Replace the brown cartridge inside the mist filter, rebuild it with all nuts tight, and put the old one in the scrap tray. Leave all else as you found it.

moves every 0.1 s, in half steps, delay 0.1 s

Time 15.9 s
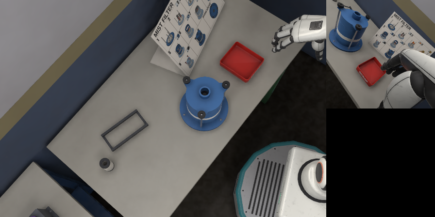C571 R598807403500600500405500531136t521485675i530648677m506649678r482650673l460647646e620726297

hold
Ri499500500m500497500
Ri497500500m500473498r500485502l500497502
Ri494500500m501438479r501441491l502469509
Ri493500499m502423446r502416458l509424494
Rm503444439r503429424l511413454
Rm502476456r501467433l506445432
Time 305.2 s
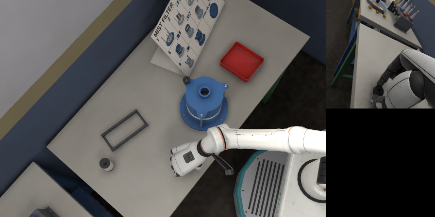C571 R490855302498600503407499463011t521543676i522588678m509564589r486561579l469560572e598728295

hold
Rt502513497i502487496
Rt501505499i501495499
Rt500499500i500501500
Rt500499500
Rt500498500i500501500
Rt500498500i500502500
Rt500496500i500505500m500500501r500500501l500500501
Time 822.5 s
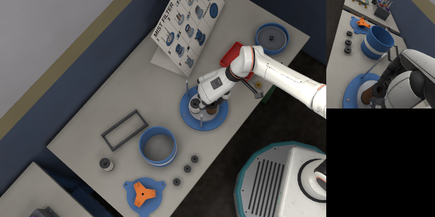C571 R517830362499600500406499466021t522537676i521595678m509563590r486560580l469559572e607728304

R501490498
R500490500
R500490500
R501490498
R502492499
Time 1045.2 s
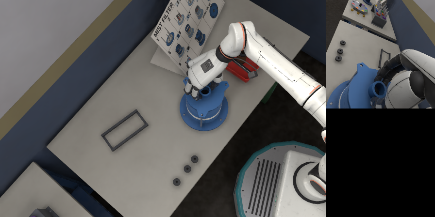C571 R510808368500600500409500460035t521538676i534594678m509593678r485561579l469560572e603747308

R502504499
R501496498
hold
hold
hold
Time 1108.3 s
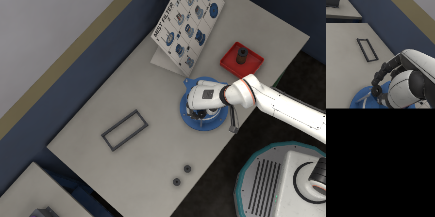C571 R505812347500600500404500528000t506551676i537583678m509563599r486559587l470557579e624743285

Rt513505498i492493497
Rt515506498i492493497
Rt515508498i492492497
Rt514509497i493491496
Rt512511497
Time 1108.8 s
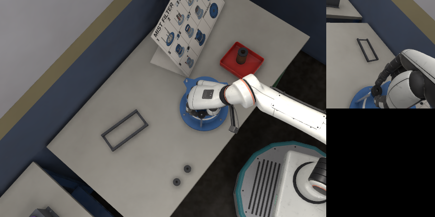C571 R505812347500600500404500528009t515545676i525588678m509563599r486559587l470557579e624743285

Rt506499500i497501500
Rt505496500i499504500
Rt504495500i500505500
Rt498497500i504503500
Rt488501500i511499500
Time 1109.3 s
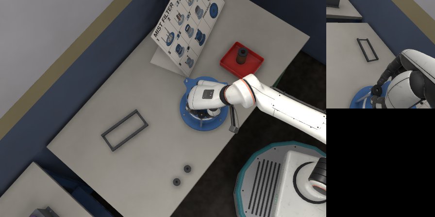C571 R505812347500600500404500528017t521540676i523593678m509563599r486559587l470557579e624743285

Rt483506500i516494500
Rt484509500i515491500
Rt492510499i507491499
Rt502511499i499490498
Rt508512498i494489497
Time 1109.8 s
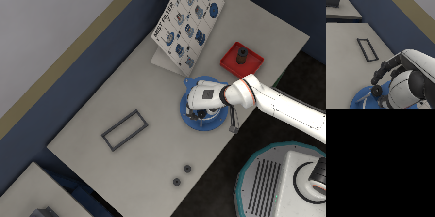C571 R505812347500600500404500528000t503551676i540583677m509563599r486559587l470557579e624743285

Rt510507500i494491498
hold
Rt510505499i494492497
Rt511505499i493493497
Rt513505498i493493497
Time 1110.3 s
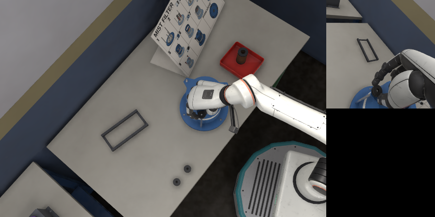C571 R505812347500600500404500528002t506550676i535584678m509563599r486559587l470557579e624743285

Rt514506498i493492497
Rt514508497i493492496
Rt514509497i493491496
Rt512510497i494490497
Rt507499500i495500500
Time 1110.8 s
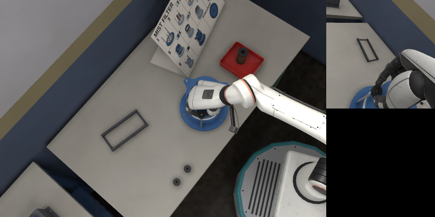C571 R505812347500600500404500528010t517545676i524588678m509563599r486559587l470557579e624743285

Rt504498500i497503500
Rt503496500i499504500
Rt499497499i502503499
Rt492499500i509501500
Rt485504500i515497500
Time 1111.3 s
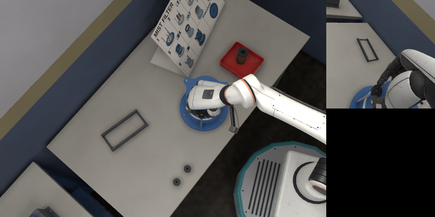C571 R505812347500600500404500528016t519540676i525592678m509563599r486559587l470557579e624743285

Rt483508500i516492500
Rt488510500i510491500
Rt498510499i502491499
Rt506511499i496489498
Rt509511499i494489497
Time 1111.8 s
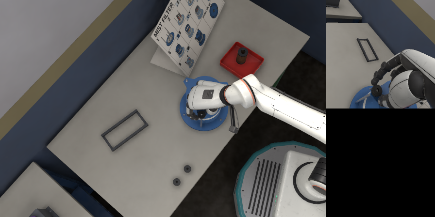C571 R505812347500600500404500528000t504552676i540582678m509563599r486559587l470557579e624743285

Rt510506500i495492498
Rt510506499i495493497
Rt511505499i494493497
Rt512505498i493493496
Rt514505498i492493497
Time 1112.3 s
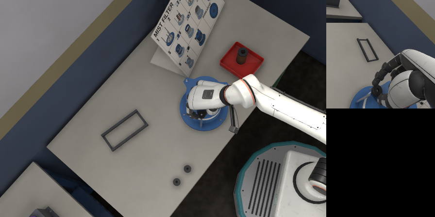C571 R505812347500600500404500528002t506550676i535584678m509563599r486559587l470557579e624743285

Rt515506498i492493497
Rt515507498i492492497
Rt515509498i493491497
Rt515510498
Rt509497501i497502500
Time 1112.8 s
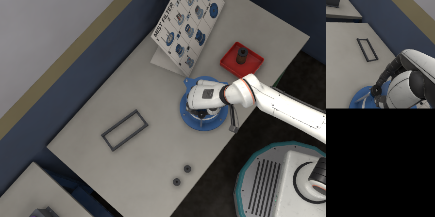C571 R505812348500600500404500528007t514547676i523588678m509563599r486559587l470557579e624743285

Rt508493500i499505500
Rt507493500i500505500
Rt498498500i506503500
Rt487502500i512498500
Rt482507500i516494500
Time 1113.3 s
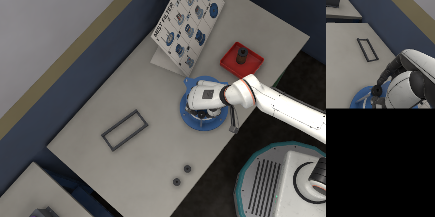C571 R505812347500600500404500528016t516541676i528592678m509563599r486559587l470557579e624743285

Rt485509500i514492500
Rt495510500i506491499
Rt504511499i498490498
Rt509512499i494488497
Rt510507500i494491498
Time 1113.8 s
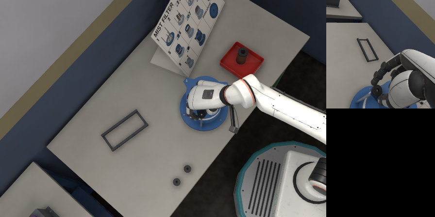C571 R505812347500600500404500528000t504552676i540582678m509563599r486559587l470557579e624743285

Rt509506499
Rt510505499i494493497
Rt511505498i493493496
Rt513506498i492493496
Rt515506498i492493497
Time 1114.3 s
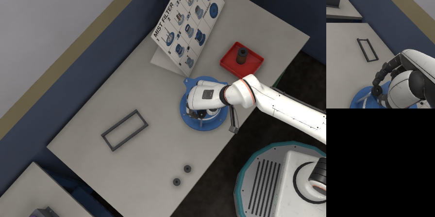C571 R505812347500600500404500528003t507550675i533585678m509563599r486559587l470557579e624743285

Rt516507498i493492497
Rt516508498i493491497
Rt515509498i494490497
Rt510509498i497490497
Rt509503499i499496498
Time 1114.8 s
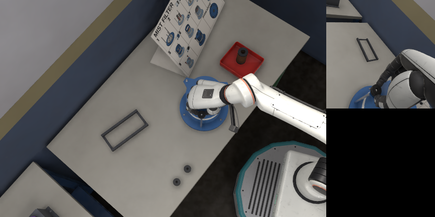C571 R505812348500600500404500528007t514547675i522588678m509563599r486559587l470557579e624743285

Rt508495500i499503500
Rt508493500i499506500
hold
Rt502498500i500503500
hold
